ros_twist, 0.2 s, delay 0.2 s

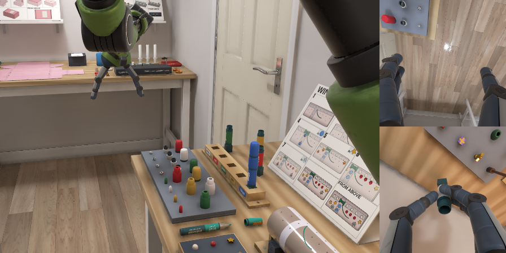R 452 -601 98, 0 0 -100, 79 62 0, 9, tips 0 -16 145, 12 3 144, -12 18 146. L 253 740 199, 0 0 -100, -100 0 0, 126, tips 0 75 145, 12 -74 147, -12 -74 147. Base. Camera 19 -480 519, 35 88 -33, 93 -36 2

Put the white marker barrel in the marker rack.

right_twist: {linear: {x: -0.024, y: 0.075, z: 0.142}, angular: {x: -0.01, y: 0.00, z: 0.50}}
right_gripper: {position: 0.000}
right_thumb: {thumb_x: 0.000, thumb_y: 0.013, thumb_z: -0.007}
right_index: {index_x: 0.000, index_y: -0.010, index_z: -0.006}
right_middle: {middle_x: 0.000, middle_y: -0.017, middle_z: -0.010}
left_twist: {linear: {x: 0.000, y: 0.000, z: 0.000}, angular: {x: 0.00, y: 0.00, z: 0.00}}
left_gripper: {position: 0.126}
left_thumb: {thumb_x: 0.000, thumb_y: 0.000, thumb_z: 0.000}
left_index: {index_x: 0.000, index_y: 0.000, index_z: 0.000}
left_middle: {middle_x: 0.000, middle_y: 0.000, middle_z: 0.000}
cmd_vel: {linear: {x: 0.000, y: 0.000}, angular: {z: 0.00}}
